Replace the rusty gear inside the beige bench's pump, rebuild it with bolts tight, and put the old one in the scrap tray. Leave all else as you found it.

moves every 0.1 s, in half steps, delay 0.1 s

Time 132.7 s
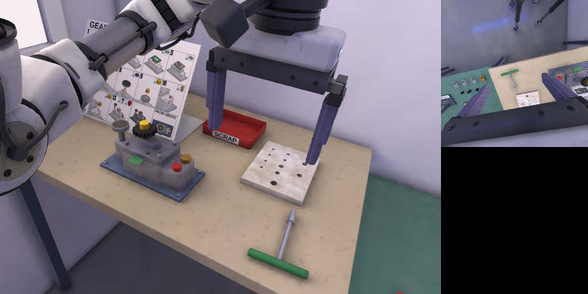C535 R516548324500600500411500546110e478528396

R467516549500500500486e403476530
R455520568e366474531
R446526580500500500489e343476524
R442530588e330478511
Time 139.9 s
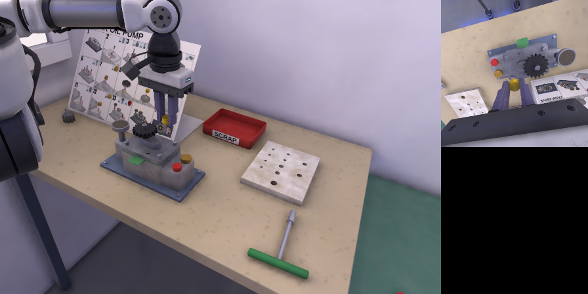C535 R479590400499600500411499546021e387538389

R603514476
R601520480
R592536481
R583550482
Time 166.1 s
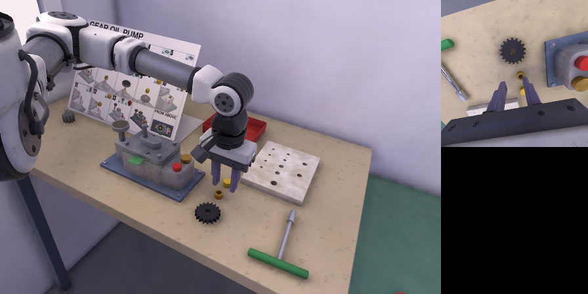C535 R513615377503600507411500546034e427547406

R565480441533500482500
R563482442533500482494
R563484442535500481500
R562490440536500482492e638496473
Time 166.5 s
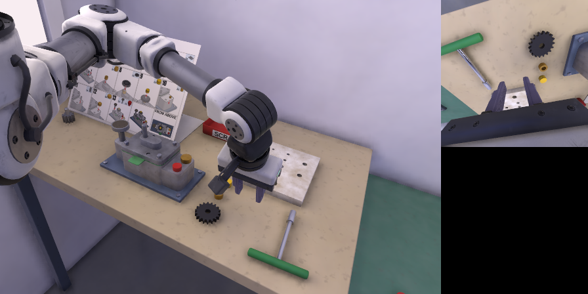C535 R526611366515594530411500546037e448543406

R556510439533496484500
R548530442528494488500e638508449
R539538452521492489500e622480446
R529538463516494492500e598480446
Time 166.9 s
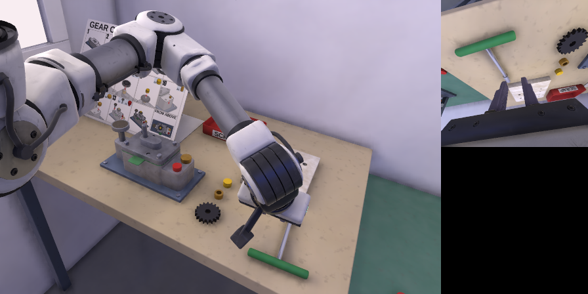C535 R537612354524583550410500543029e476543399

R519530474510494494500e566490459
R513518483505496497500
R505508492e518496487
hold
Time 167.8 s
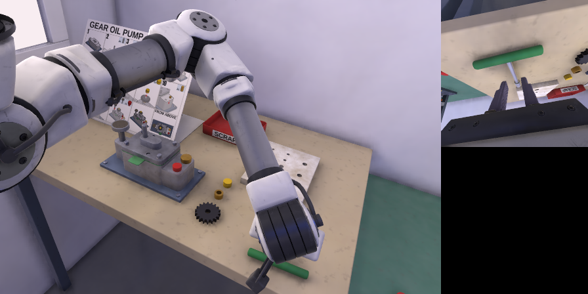C535 R542619348525577559408500539029e493540390

R502506503
R502508503500500500495
R499512503
R499512503500500500494
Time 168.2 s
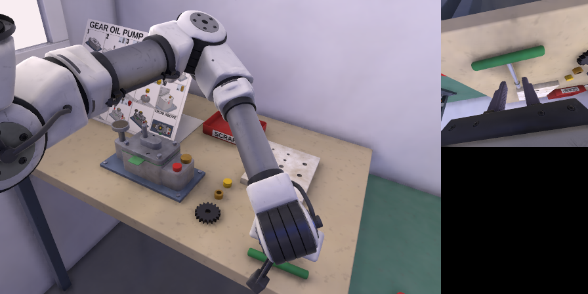C535 R543620348525577559408500539032e493540390

R499512503500500500504
R501510502
R501510502
R502510503
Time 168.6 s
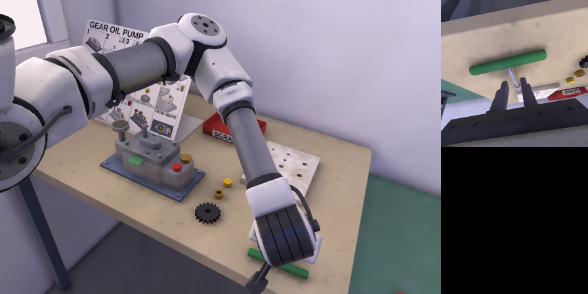C535 R542622349525577559408500539026e493541390

R502510503
R501510506500500500503
R500512504
R500510504500500500495
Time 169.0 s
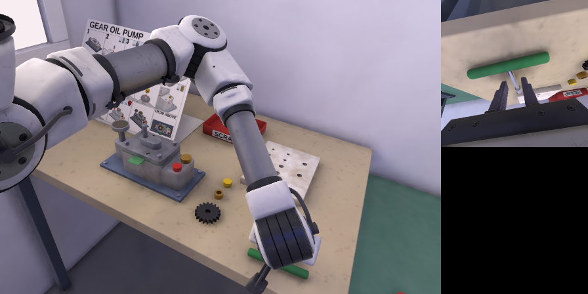C535 R543624350525577559408500539029e493542390

R503508501
R503504501
R503504501
hold
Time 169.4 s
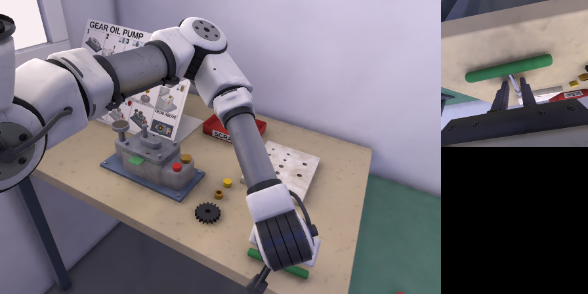C535 R543626350525577559408500539024e493543390

R500500500
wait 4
R500500500500500500476
hold
hold
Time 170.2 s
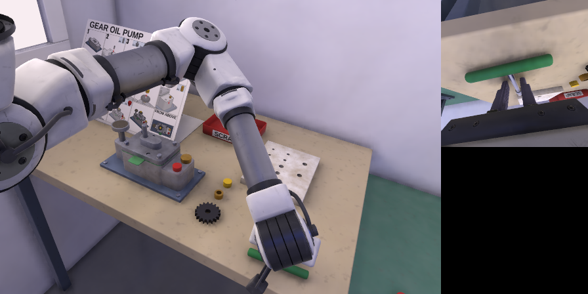C535 R543626350525577559408500539022e493543390

hold
hold
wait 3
R500490500
R500478500
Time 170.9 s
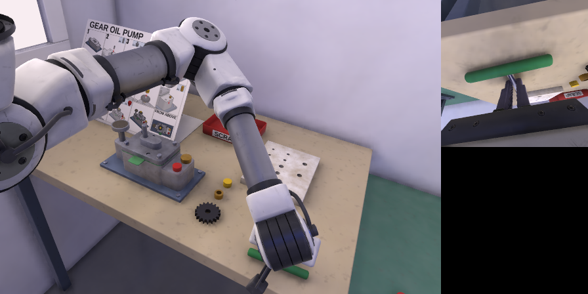C535 R543626350525577559408500539009e493543390

R500456500
R499442503
R498440513488492496500
R497448521479484492500
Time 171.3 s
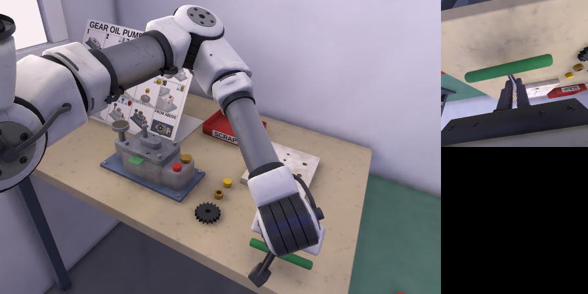C535 R543617350525577558408500539009e491538390

R495454526472478489500e427496541
R496458528470478490500
R496458528469478488500
R495458526469478488500
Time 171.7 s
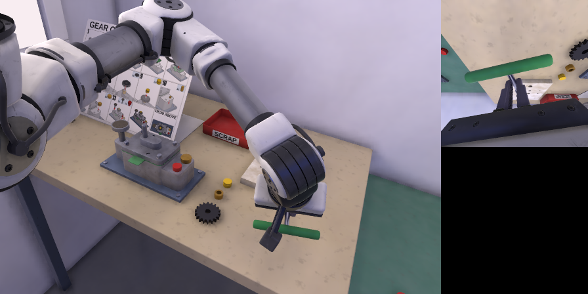C535 R542608356523586546404513524009e477536398

R497458525469478488500
R500460526470478490500
R500466526470478490500
R500472526470478490500
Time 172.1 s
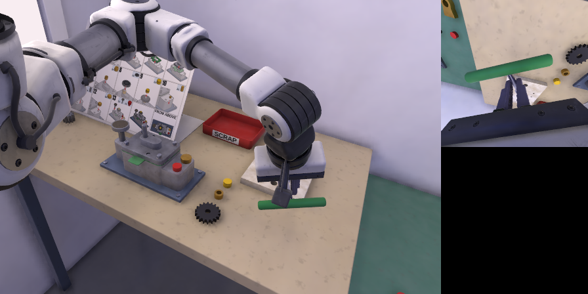C535 R542599361524592530403524504009e462537403

R500482526469478488500
R500490526471480487500
R498494527472478489500
R501494528470478490500
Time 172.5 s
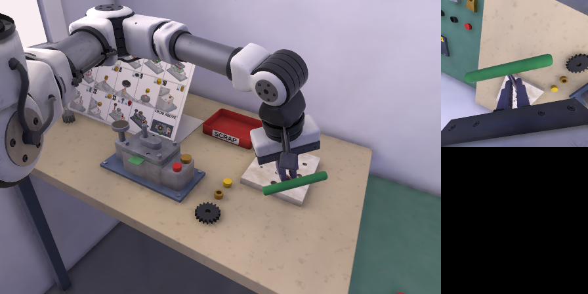C535 R542596366529595514406531484009e450542406

R502496527469478488500
R501496528469478488500
R500496526470480490500
R500494526470480490500
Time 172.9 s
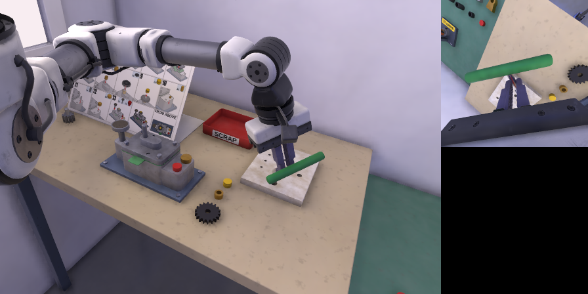C535 R542595372534594499413532463009e440550406

R501492525469478488500
R502492527469478488500
R502492527469478488500
R502492527472478489500
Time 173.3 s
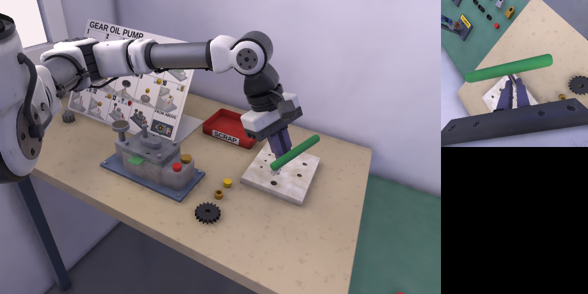C535 R542594377543589485422528444009e431559405

R501492528472478489500
R501490528470478490500
R501492528469478488500
R501492528469478488500e477548482
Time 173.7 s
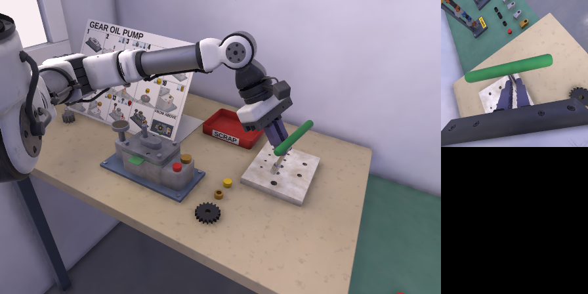C535 R542592383552581474434520428009e425567403

R502494529469478488500
R504494528470478490500
R502496527472478489500
R501502525472480489500
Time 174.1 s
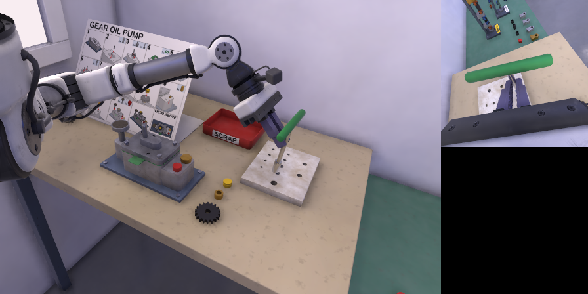C535 R543591389563571467447507415009e421576399

R499520517481488493500
R500540507
R501540502
R500526500
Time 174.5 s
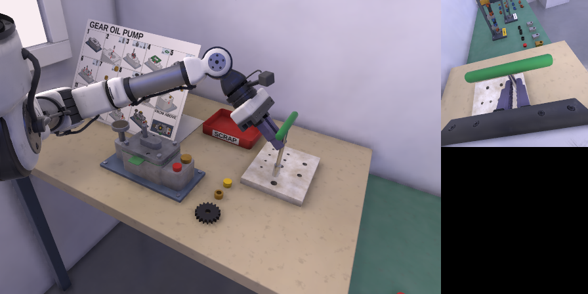C535 R543596392568564465454500411009e418583395

R499512498
hold
hold
hold
Re497490502
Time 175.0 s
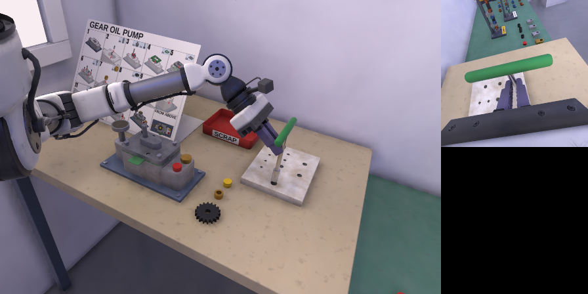C535 R543599391568564465454500411009e418585394

Re489468512
Re483448518
Re482438521
Re484436519
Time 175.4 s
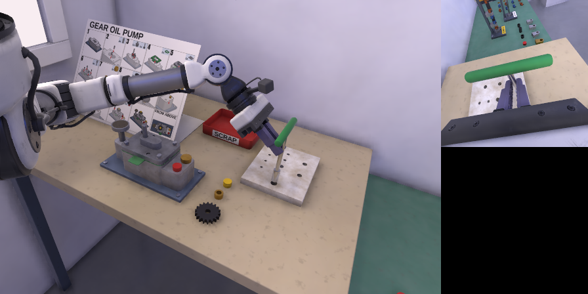C535 R543599391568564465454500411009e416580396

Re490450514
hold
hold
hold
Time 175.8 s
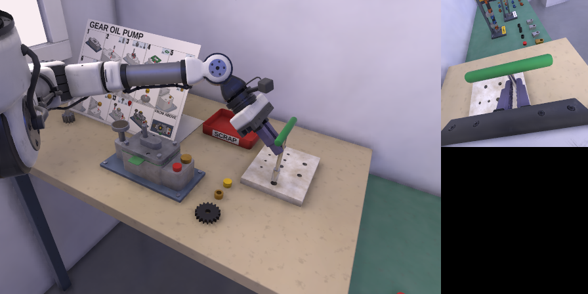C535 R543599391568564465454500411009e414570399

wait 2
R500500500
hold
R500504500
R500504500
R500504500
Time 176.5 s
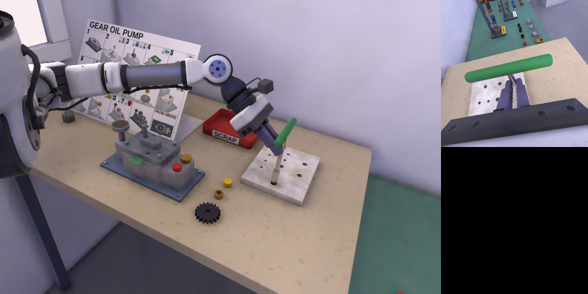C535 R543599391568564465454500411009e414570399

R500504500
R500506500
hold
R501504502
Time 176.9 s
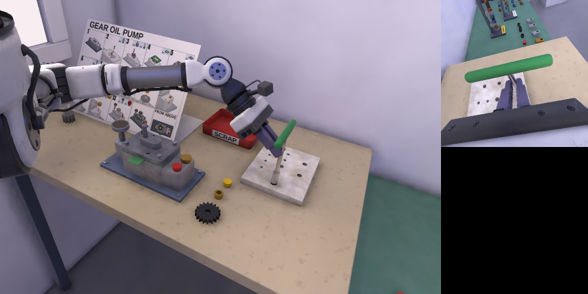C535 R543600391568564465454500411009e414571399

hold
R500504500
R499504498
R499504498
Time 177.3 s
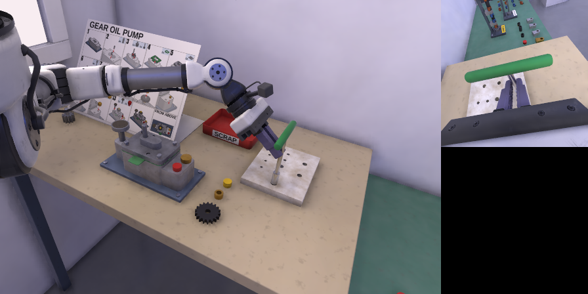C535 R543601392568564465454500411009e414571399

R499506498
R500500500
hold
hold
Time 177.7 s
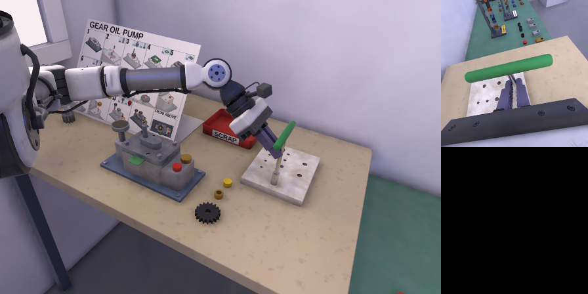C535 R543601391568564465454501411009e414572398

hold
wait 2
R499500498
R498498497
hold
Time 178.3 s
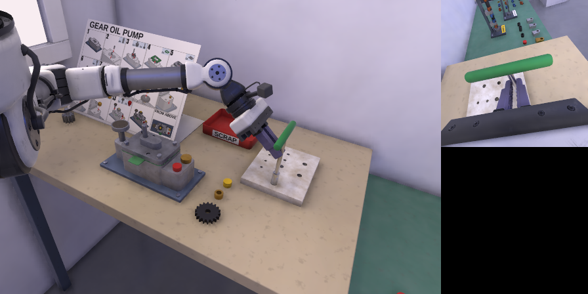C535 R543601391568564465454500411009e414571398

R500500500
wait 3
R500502500
hold
R500504500
R503506501
R500500500
hold
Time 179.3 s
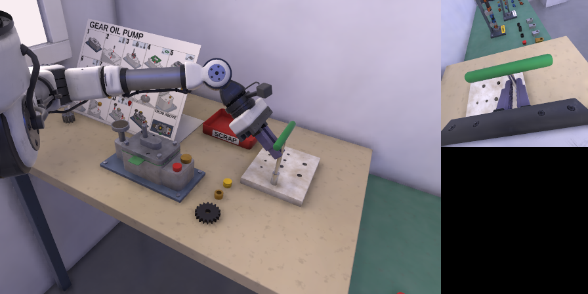C535 R543601391568564465454500411009e414571398

R500500500
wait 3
R503500501
hold
hold
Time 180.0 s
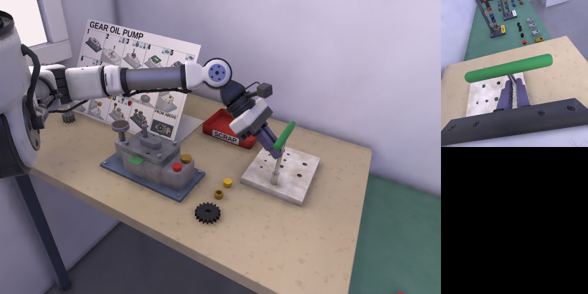C535 R543601391568564465454500411009e414571399

hold
R501500502
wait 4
R500502500
R500504500
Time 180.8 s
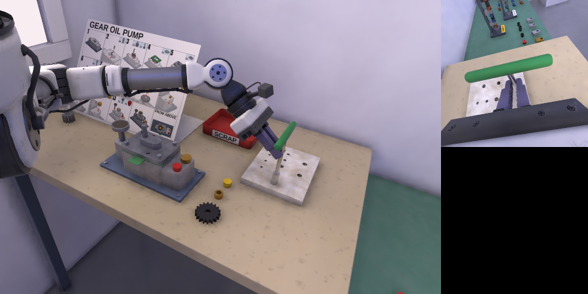C535 R543601391568565465454500411009e414571399

R500506500
R500504500
R500504500
R500504500
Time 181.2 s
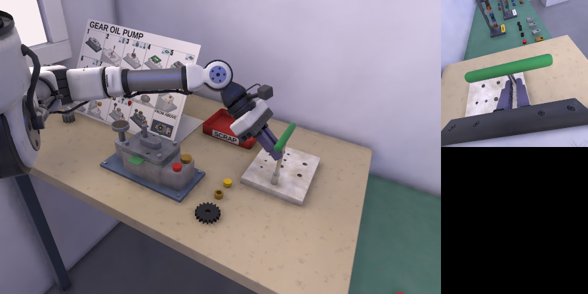C535 R543602391568564465454500411009e414572398

R500504500
R498504501
R498504501
R500504500
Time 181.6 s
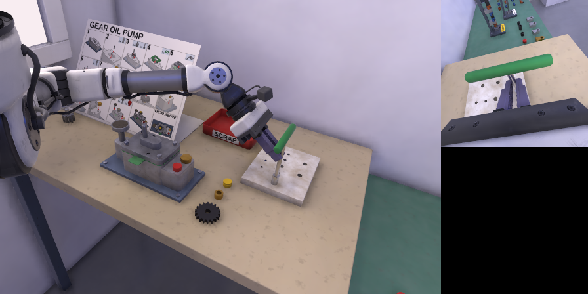C535 R543603391568564465454500411009e414572398

R500506500
hold
R500504500
R500504500
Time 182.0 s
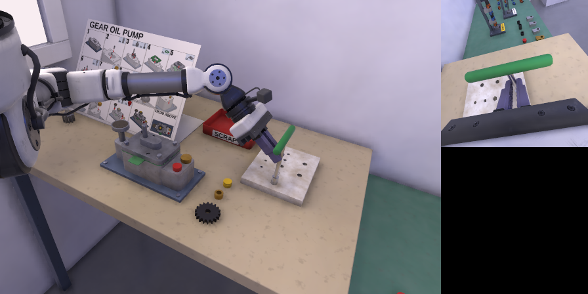C535 R543604391568564465454500411009e414573398

R500506500
R500504500
R500506500
R500504500500498500500
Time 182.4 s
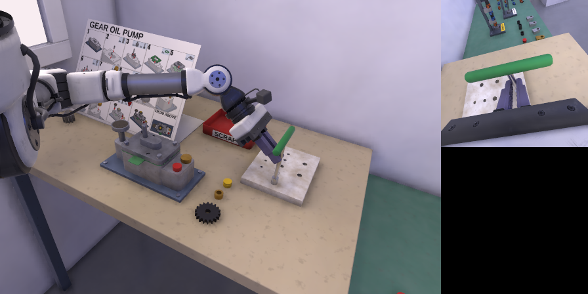C535 R543605391568564465454500411009e414573398

hold
R502504499
hold
R500506500
R500504500
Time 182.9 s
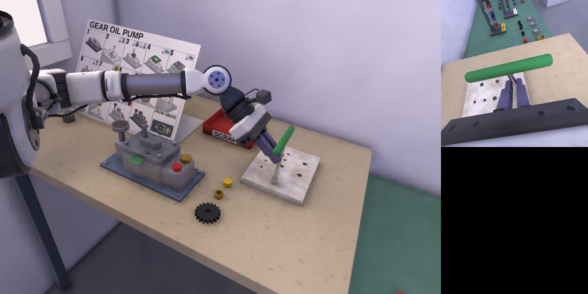C535 R543605391568564465455500411009e414573398

R501504502
R504504502
R504504500
R503504498
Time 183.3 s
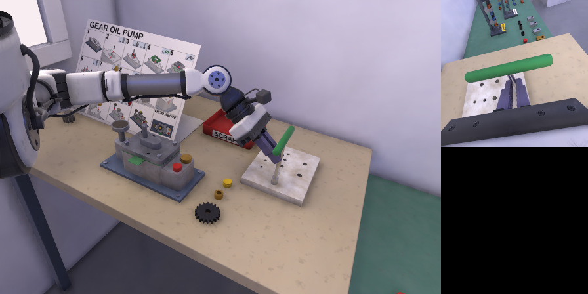C535 R543605392568564465454500411009e414573398

hold
R502504496
R500504496
hold
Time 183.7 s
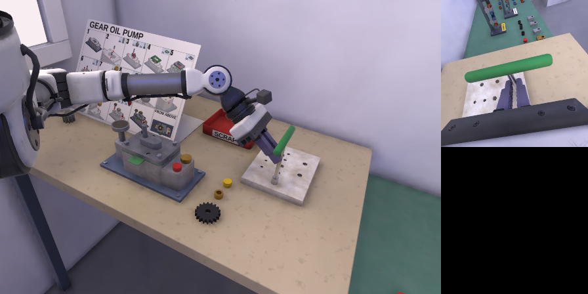C535 R543605392568564465455500411009e414573398

R496504498
hold
R497504499
R497504502
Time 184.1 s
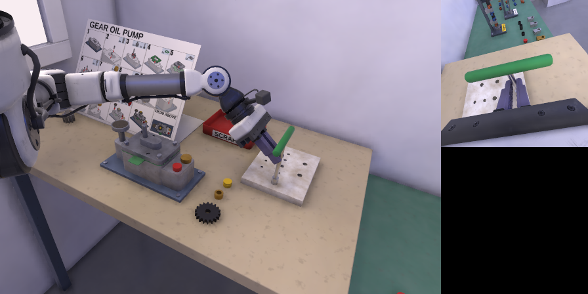C535 R543605391569564466455501411009e413574397

hold
R498504504
R499504506
R500504507
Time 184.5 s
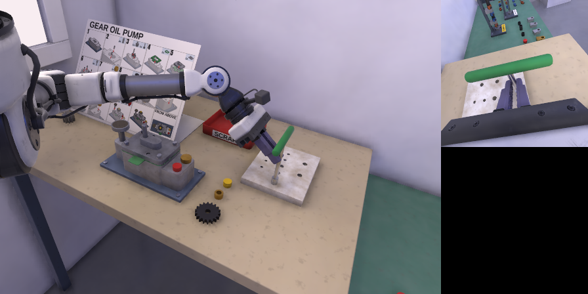C535 R543605391569563465454500411009e413574397

R501504506
hold
R504504502
R506504501
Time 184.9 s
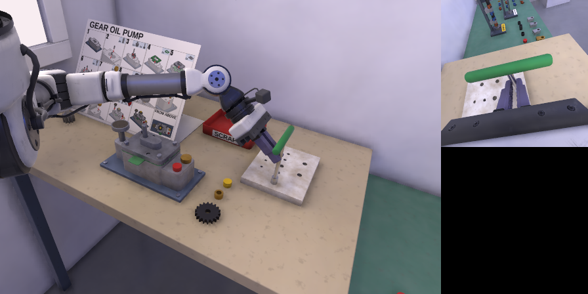C535 R543605392568564464454500411009e414574398

hold
R503504498
R504504495
R505504492
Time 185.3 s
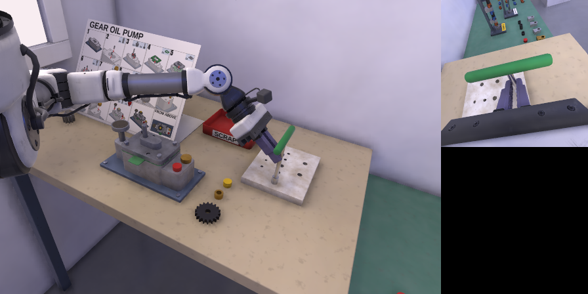C535 R544605392568564465454500411009e414573398

R503504493
R500504493
hold
R499504494
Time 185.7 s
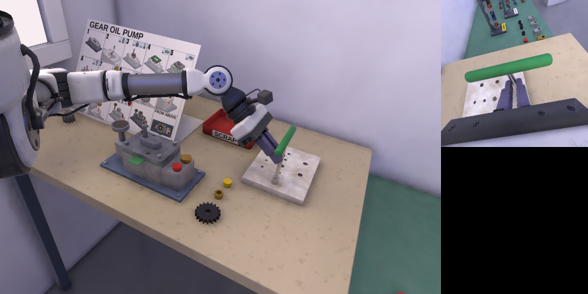C535 R544605391569564466455501411009e414573398

R497504495
R497504495
R495504496
hold
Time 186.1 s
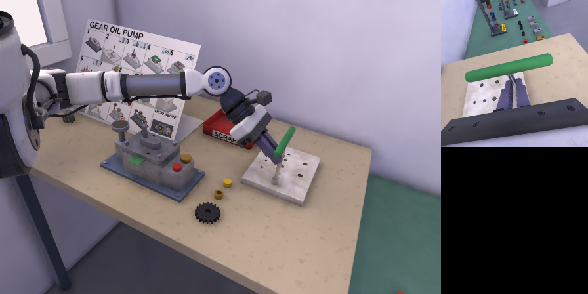C535 R544605391569564466455501411009e414573398

R496504500
R494504501
R495504503
R496504505
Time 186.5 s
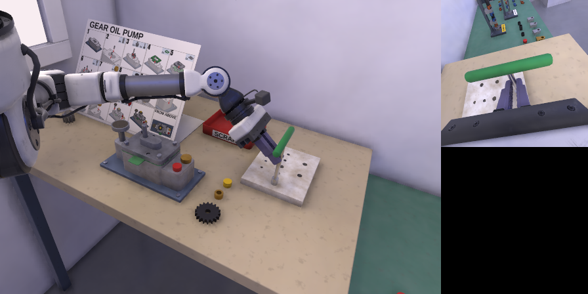C535 R543605391569563465455501411009e413574397

hold
R497504507
R498504508
hold
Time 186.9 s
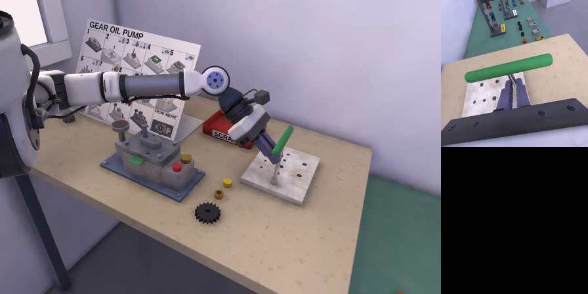C535 R543605391569563465454500411009e413574397

R501504509
R501504506
R503504505
R505504504
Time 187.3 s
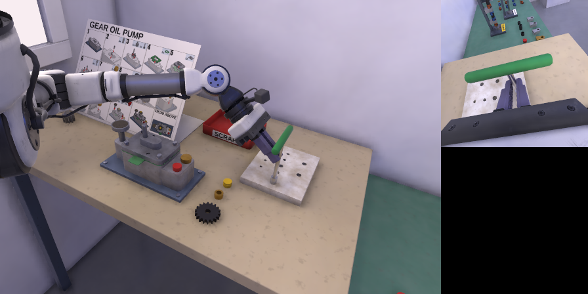C535 R543605392568564464454500411009e413574398

R507504503
R506504501
R505504497
R505504497
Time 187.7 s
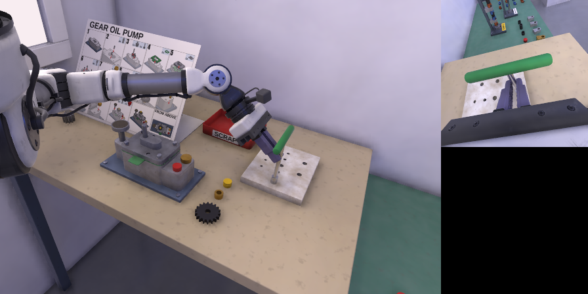C535 R543605392568564465454500411009e414573398

R507502496
R506504494
R503504493
R501504494
